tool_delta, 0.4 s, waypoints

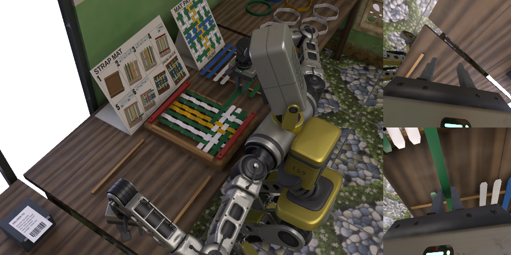R 209 1153 1219, 0 100 0, -83 0 55, 18. L -178 1100 544, 0 100 0, -99 0 11, 50. Base. Camera 1206, 0 76 65, 100 0 0

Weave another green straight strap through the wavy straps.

R510500500500500500496 B500500500
